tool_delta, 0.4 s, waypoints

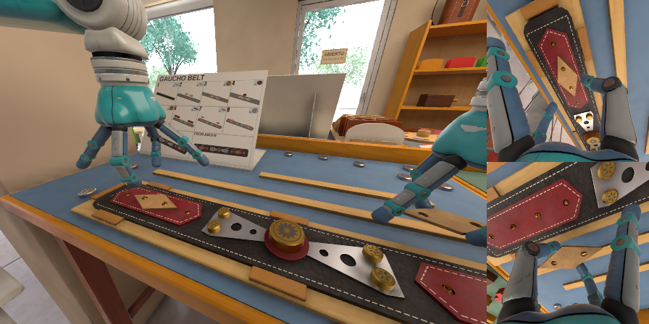R 253 140 156, 0 100 1, -4 -1 100, 39, tips 0 -24 123, 91 0 113, 0 28 123, -90 0 114. L -161 115 245, 0 100 0, -6 0 100, 54, tips 0 34 123, 97 0 108, 0 -34 123, -96 0 108. Base. Camera 1058, 0 38 92, 100 0 0

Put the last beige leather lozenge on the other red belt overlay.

R487425505501500500485t500502499i502500498m500496499r500500500 L500500500500500500501t500501500i500500500m500500500r500500500
